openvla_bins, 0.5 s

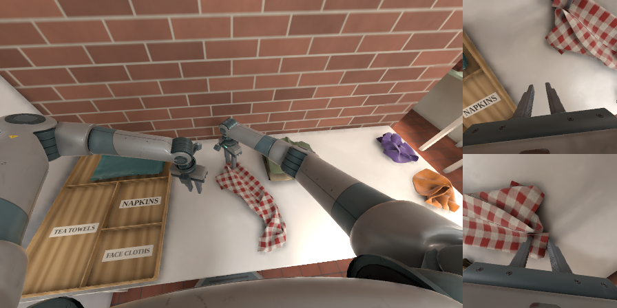R -3 53 937, 3 66 75, -65 -56 52, 42. L -157 154 730, 0 63 78, 97 18 -15, 31. Base. Head -7 51. Camera 1576, 0 -63 -78

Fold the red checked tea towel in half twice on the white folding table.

128 128 129 127 128 128 83 128 128 129 128 128 128 61 128 128 128 128 128
